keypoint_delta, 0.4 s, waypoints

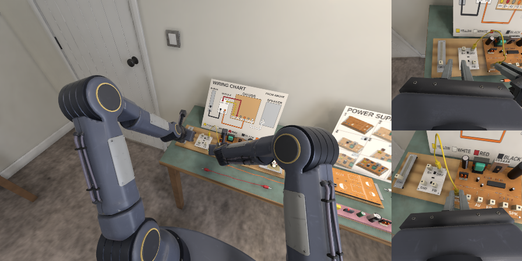R 120 669 521, 5 71 70, 100 0 -7, 11. L -28 611 570, 33 70 63, 89 0 -46, 20. Base. Camera 735, 0 72 69, 100 0 0

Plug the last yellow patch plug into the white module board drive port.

R499511502512501499491501500 L500500500 B500501500
